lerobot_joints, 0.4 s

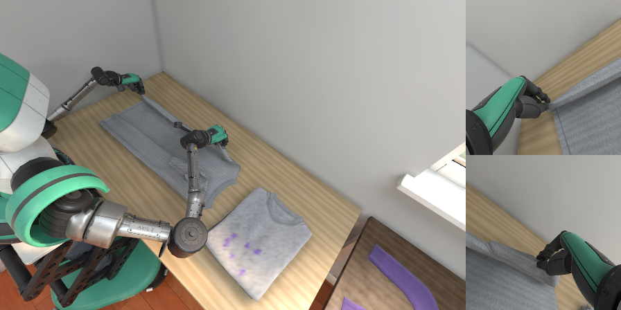R joints 64 56 -59 111 28 -62 57, 613 -206 106, 31 0 -95, 95 1 31, 0, tips 14 39 125, 22 49 125, 6 50 126, -12 47 122, -28 49 109. L joints 24 32 -2 109 25 -67 13, 597 308 74, 27 -1 -96, -96 -1 -27, 0, tips 14 -46 124, 23 -57 127, 4 -44 124, -12 -46 122, -28 -49 110. Torso joints 212. Base. Camera 96 -620 887, 52 32 -79, 64 -76 11
{"right_j1.pos": 63.7, "right_j2.pos": 55.6, "right_j3.pos": -59.3, "right_j4.pos": 110.6, "right_j5.pos": 28.0, "right_j6.pos": -61.9, "right_j7.pos": 57.2, "right_grip.pos": 0, "right_thumb_x.pos": 14.5, "right_thumb_y.pos": 38.5, "right_thumb_z.pos": 125.2, "right_index_x.pos": 21.9, "right_index_y.pos": 49.2, "right_index_z.pos": 125.3, "right_middle_x.pos": 6.2, "right_middle_y.pos": 49.9, "right_middle_z.pos": 126.0, "right_ring_x.pos": -12.3, "right_ring_y.pos": 46.7, "right_ring_z.pos": 121.9, "right_little_x.pos": -28.0, "right_little_y.pos": 49.1, "right_little_z.pos": 109.4, "left_j1.pos": 24.1, "left_j2.pos": 31.6, "left_j3.pos": -1.9, "left_j4.pos": 108.8, "left_j5.pos": 25.1, "left_j6.pos": -67.4, "left_j7.pos": 12.9, "left_grip.pos": 0, "left_thumb_x.pos": 14.1, "left_thumb_y.pos": -45.7, "left_thumb_z.pos": 123.7, "left_index_x.pos": 23.2, "left_index_y.pos": -56.9, "left_index_z.pos": 127.4, "left_middle_x.pos": 3.8, "left_middle_y.pos": -43.6, "left_middle_z.pos": 123.7, "left_ring_x.pos": -12.2, "left_ring_y.pos": -46.5, "left_ring_z.pos": 121.8, "left_little_x.pos": -27.7, "left_little_y.pos": -49.0, "left_little_z.pos": 109.6, "t1.pos": 211.6, "forward.pos": 0.0, "left.pos": 0.0, "turn_left.pos": 0.0}

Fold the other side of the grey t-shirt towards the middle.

{"right_j1.pos": 59.0, "right_j2.pos": 59.7, "right_j3.pos": -59.1, "right_j4.pos": 117.2, "right_j5.pos": 21.6, "right_j6.pos": -60.6, "right_j7.pos": 63.0, "right_grip.pos": 0, "right_thumb_x.pos": 19.2, "right_thumb_y.pos": 72.4, "right_thumb_z.pos": 108.5, "right_index_x.pos": 18.6, "right_index_y.pos": 30.7, "right_index_z.pos": 116.9, "right_middle_x.pos": 5.1, "right_middle_y.pos": 39.2, "right_middle_z.pos": 120.1, "right_ring_x.pos": -12.3, "right_ring_y.pos": 47.4, "right_ring_z.pos": 121.8, "right_little_x.pos": -27.9, "right_little_y.pos": 49.8, "right_little_z.pos": 109.3, "left_j1.pos": 17.9, "left_j2.pos": 31.8, "left_j3.pos": 0.5, "left_j4.pos": 113.3, "left_j5.pos": 24.1, "left_j6.pos": -64.1, "left_j7.pos": 13.5, "left_grip.pos": 0, "left_thumb_x.pos": 18.9, "left_thumb_y.pos": -74.1, "left_thumb_z.pos": 108.4, "left_index_x.pos": 18.9, "left_index_y.pos": -32.9, "left_index_z.pos": 117.2, "left_middle_x.pos": 4.5, "left_middle_y.pos": -38.3, "left_middle_z.pos": 120.9, "left_ring_x.pos": -12.2, "left_ring_y.pos": -47.3, "left_ring_z.pos": 121.8, "left_little_x.pos": -27.7, "left_little_y.pos": -49.8, "left_little_z.pos": 109.5, "t1.pos": 211.6, "forward.pos": -0.1, "left.pos": 0.0, "turn_left.pos": 0.0}
